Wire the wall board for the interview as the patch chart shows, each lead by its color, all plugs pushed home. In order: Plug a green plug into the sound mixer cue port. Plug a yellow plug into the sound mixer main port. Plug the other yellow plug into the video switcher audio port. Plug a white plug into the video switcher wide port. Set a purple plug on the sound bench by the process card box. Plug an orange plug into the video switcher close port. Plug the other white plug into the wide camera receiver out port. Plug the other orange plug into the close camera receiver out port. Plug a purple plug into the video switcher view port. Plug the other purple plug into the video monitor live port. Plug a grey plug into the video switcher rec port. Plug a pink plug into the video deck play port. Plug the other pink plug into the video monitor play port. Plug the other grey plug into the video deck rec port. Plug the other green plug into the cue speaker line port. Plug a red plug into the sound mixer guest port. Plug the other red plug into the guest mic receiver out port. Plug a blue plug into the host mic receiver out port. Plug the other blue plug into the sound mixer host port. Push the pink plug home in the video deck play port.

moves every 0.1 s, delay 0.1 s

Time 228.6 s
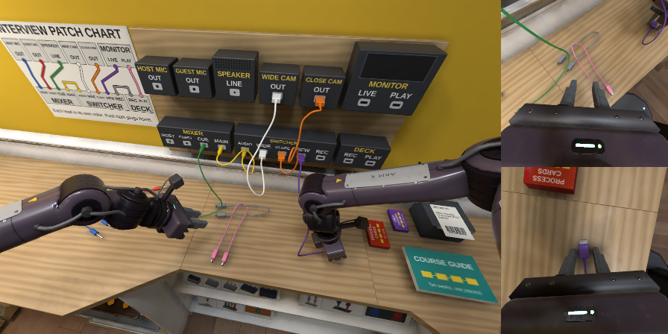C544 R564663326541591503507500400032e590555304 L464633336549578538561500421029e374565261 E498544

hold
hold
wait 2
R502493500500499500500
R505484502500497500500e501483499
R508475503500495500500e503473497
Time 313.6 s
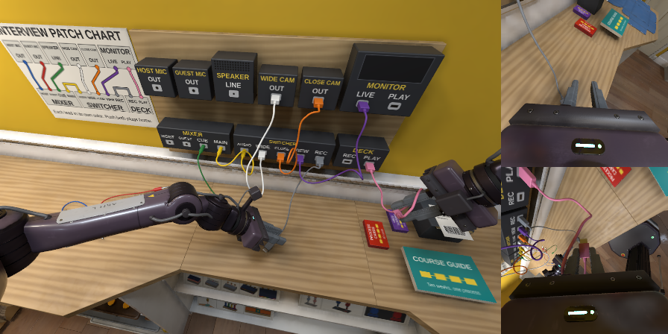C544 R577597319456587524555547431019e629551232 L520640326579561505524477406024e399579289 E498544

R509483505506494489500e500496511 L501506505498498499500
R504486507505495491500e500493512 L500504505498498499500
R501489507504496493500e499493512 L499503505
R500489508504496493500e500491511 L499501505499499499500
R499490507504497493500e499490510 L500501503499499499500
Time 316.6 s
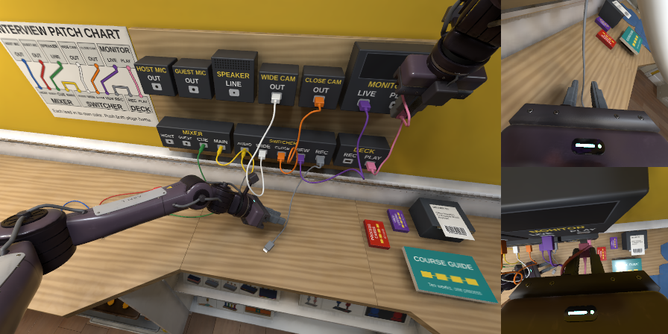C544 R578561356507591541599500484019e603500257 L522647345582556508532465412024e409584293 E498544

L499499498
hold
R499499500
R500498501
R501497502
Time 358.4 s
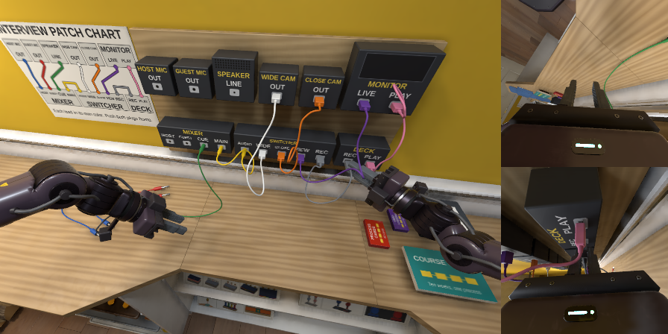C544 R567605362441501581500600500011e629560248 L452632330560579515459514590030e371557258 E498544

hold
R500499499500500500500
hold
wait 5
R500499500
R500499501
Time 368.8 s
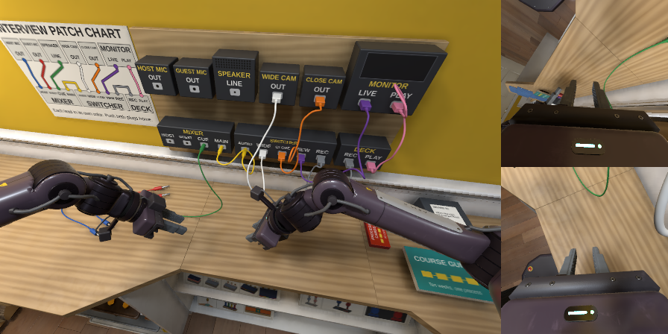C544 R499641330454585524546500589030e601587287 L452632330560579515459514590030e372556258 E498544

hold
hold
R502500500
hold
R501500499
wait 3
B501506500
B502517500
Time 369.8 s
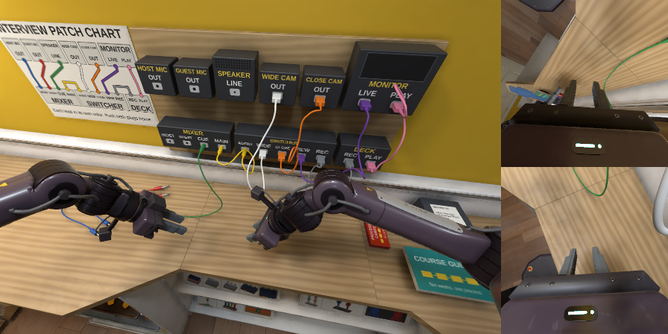C544 R499641330453585524546500589030e601587287 L452632330560579515459514590030e372556258 E498544

B504529501
R496499499499500500500 B505539501
B506547501
B507553500
B508556500
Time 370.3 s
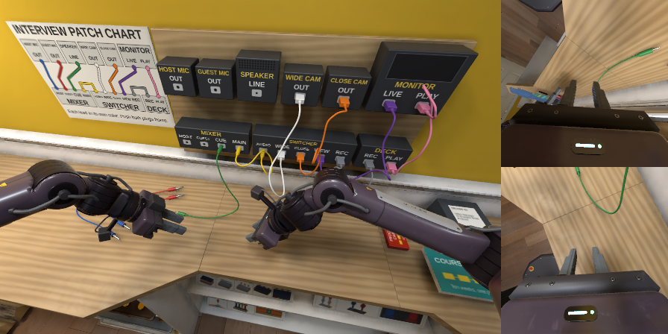C544 R499641330453585523546501589030e600587287 L452632330560579515458514590030e371556257 E498544

R501500499 B507556501
B507554501
B506549501
B505541500
B504532500
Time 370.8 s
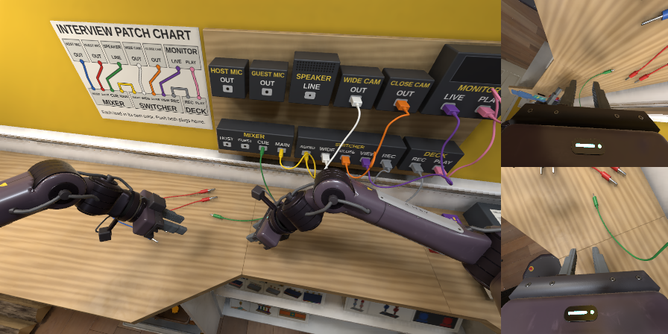C544 R500641330453585523546501589030e602587287 L453632330560579515459514590030e372556258 E498544

B503521500
B501510500
hold
R502499499
hold
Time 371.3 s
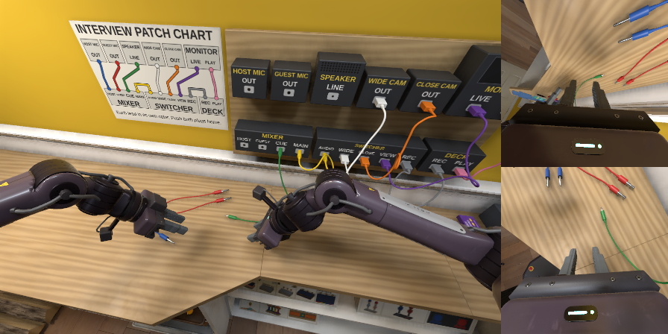C544 R500641330453585523546501589030e603587286 L453632330560579515459514590030e373556258 E498544

hold
hold
hold
hold
hold
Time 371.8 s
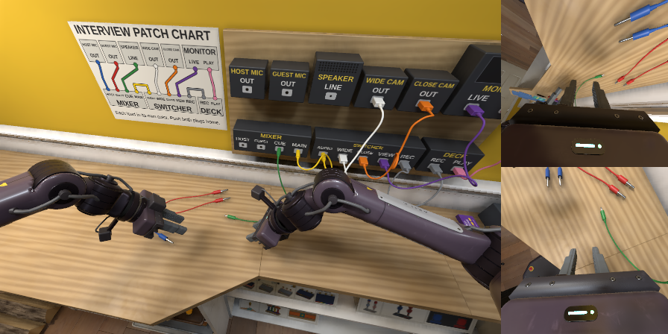C544 R499641330453585523546501589030e602587287 L452632330560579515459514590030e372556258 E498544

R497503505500499500500
R491508512500498500500
R485512520500496500500
R482514527500495500503
R480515530501495500500
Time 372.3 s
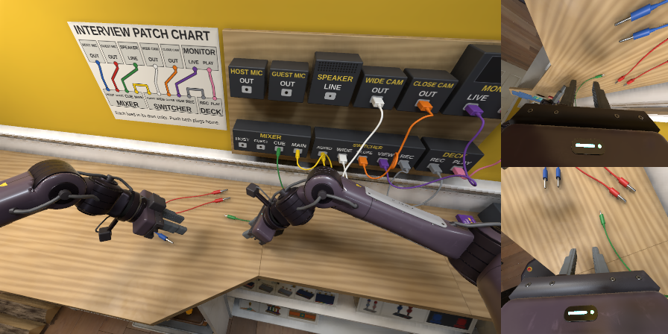C544 R495645335452585521543501590030e596588290 L452632330560579515459514590030e372556258 E498544

R480517529501495499500
R480516528501495499496
R481514528501495500500
R485512523500496500500
R490507516500497500505
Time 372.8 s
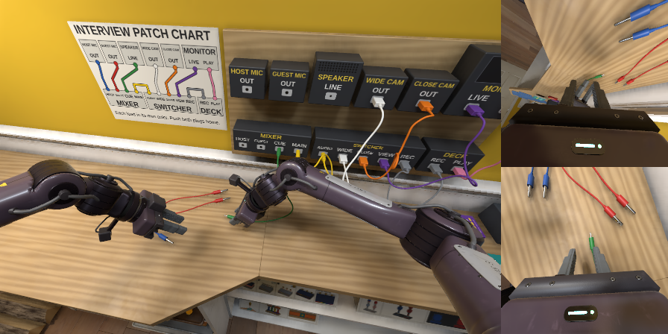C544 R484654352451586517533500594033e580589299 L452632330560579515459514590030e372556257 E498544

R496503507
R500500501
hold
hold
hold
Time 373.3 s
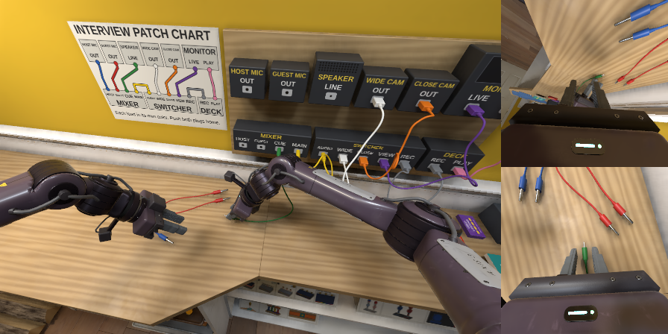C544 R481656356451586516531500595028e575589301 L452632330560579515459514590030e372556257 E498544

hold
R501501499500500500503
R501503498
R501504498
R501504499
R501505499500500501503
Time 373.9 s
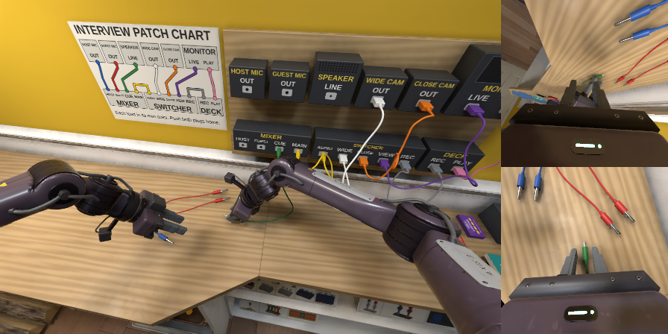C544 R481658356451586516531500595031e575589301 L452632330560579515459514590030e372556257 E498544

R501505499500500501493
R501505499
R500505499
R501504498
R501502498
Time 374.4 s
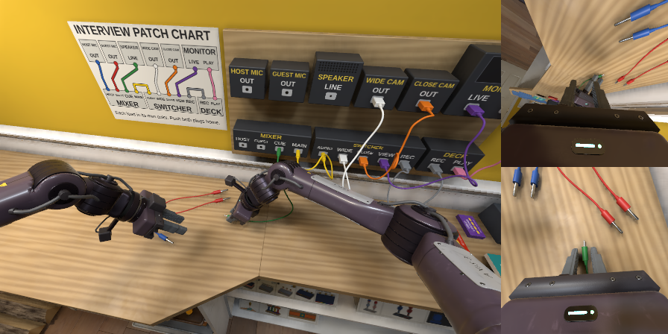C544 R481661356450585515531501595024e574591300 L452632330560579515459514590030e372556257 E498544

R501502499
R501502499
R501501499
hold
hold
hold
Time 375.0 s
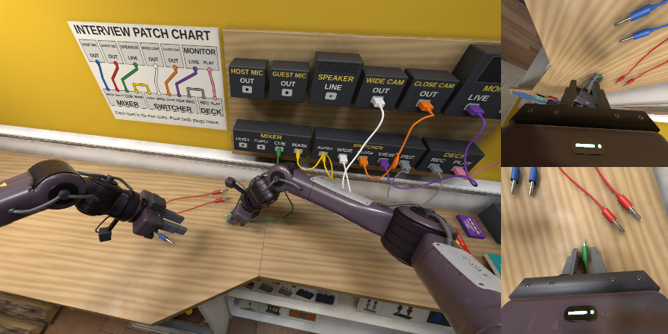C544 R481662356450585515531500595024e574591300 L452632330560579515459514590030e372556257 E498544

hold
hold
R501498498
hold
R501499499
hold
hold
R501499499500500500476
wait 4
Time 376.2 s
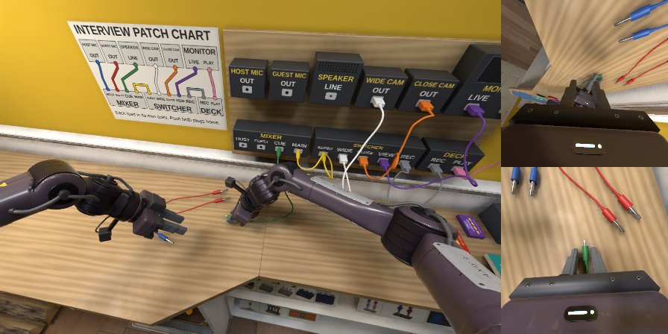C544 R481662356451586515531501595024e574591300 L452632330560579515459514590030e372556257 E498544

hold
hold
hold
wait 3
R501491497
R501481495
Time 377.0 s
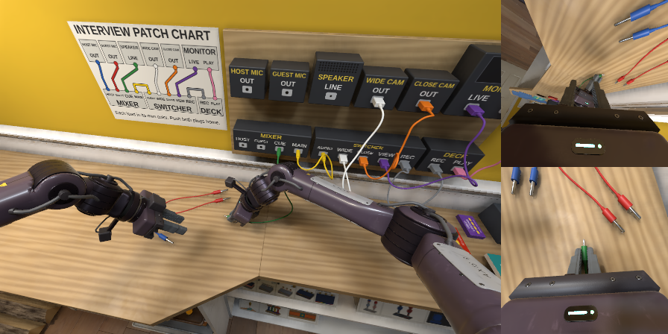C544 R481662356451586515531501595011e574591300 L452632330560579515459514590030e372556257 E498544

R502470492500502501500
R504463489499504502500
R510462488498507503500
R514464488497511504500
R517467489497513505500
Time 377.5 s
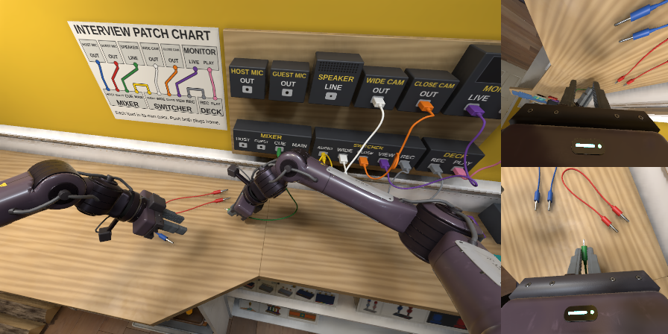C544 R484644351449584518539503592011e581588300 L452632330560579515459514590030e372556257 E498544

R517469489497513506500
R517470489496513506500
R517470489496513506500
R517471490497513505500
R516471490497513505500
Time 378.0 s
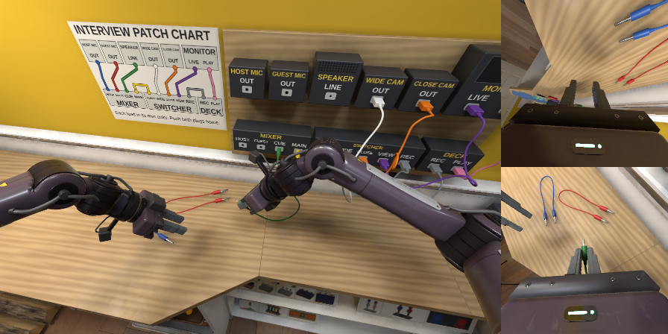C544 R493627346446580527560514579011e594586294 L452632330560579515459514590030e372556257 E498544

R517470491496513505500
R518469493496513506500
R519469495497513506500
R519468497497513505500
R518467499497514505500e512482497
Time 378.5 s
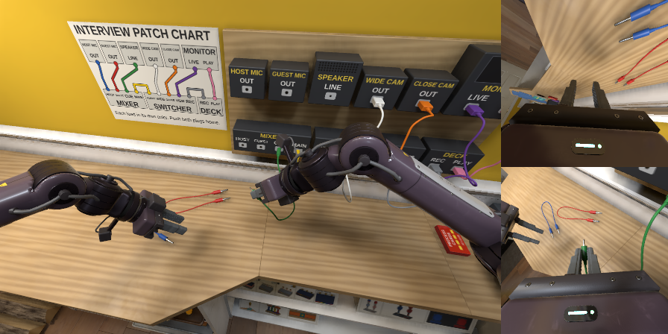C544 R502611342446576536576526560011e603581289 L452632330560579515459514590030e372556258 E498544

R518467499497514506500e515474496
R519467499496513506500e516472494
R520467499496513505500e514473494
R520467499497513505500e512475493
R519468499497513506500e511476491
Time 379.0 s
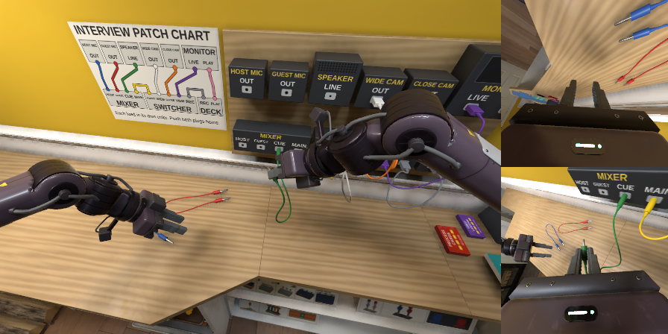C544 R512593342449573545585537536011e611568286 L452632330560579515459514590030e371556258 E498544

R519468499497513506500e509477491
R519469500497513505500e508478492
R520469502496513505500e508477492
R522469505496513505500e507476490
R526472511497512505500e507480488
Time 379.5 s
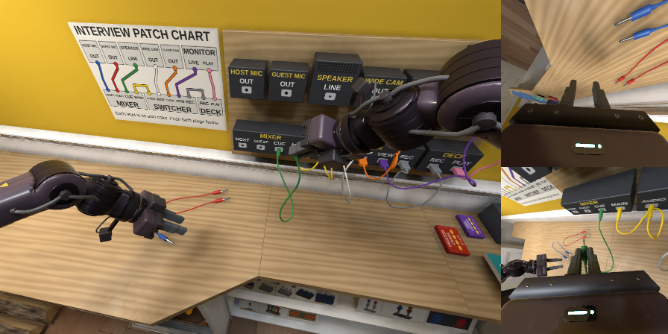C544 R523575344453571552587548511011e617554280 L452632330560579515459514590030e371556258 E498544

R529476517498511505500e506485488
R530479523498511504500e504487492
R529480526498510504500
R526481529498508503500
R522485531499506502500e495489506
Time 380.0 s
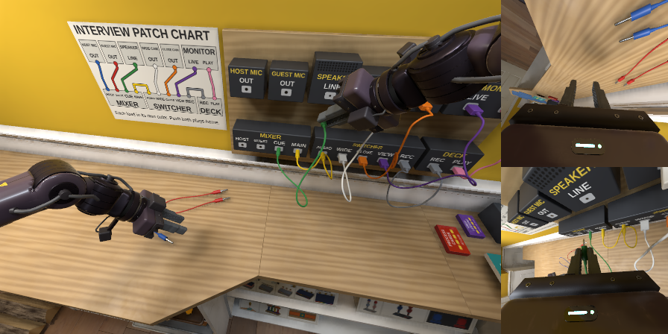C544 R539563356459570558583556491011e620546275 L452631330560579515459514590030e371556258 E498544

R515491526499504501500
R508495518500502501500
R503499509
R501499502501501500500
hold
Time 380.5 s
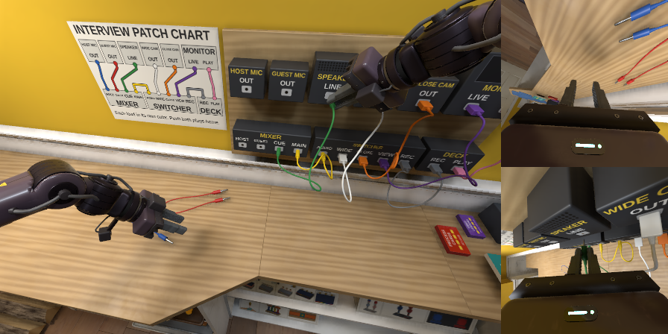C544 R544560367460570559581557486011e618543277 L452631330560579515459514590030e371556257 E498544

hold
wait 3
R499500498
hold
hold
hold
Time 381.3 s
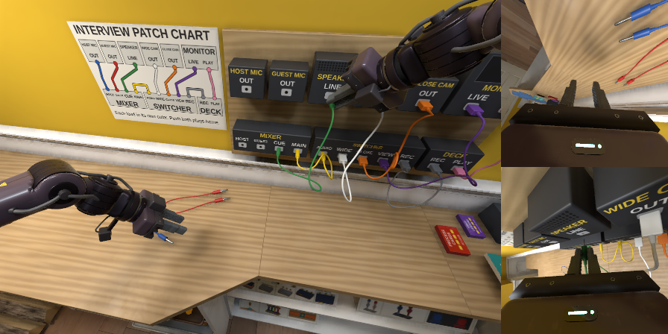C544 R544560366461570560581557486011e618543278 L452631330560579515459514590030e371556258 E498544

R500499500
R501500501
R501500502
R501499503
R500499503
R500500502
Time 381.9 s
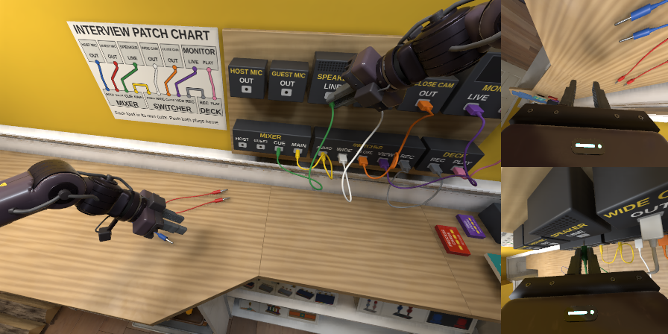C544 R544560368461570559581557486011e617543278 L452631330560579515459514590030e371556258 E498544

R500500502
R501499501
R501499501
R501499501
R500500501
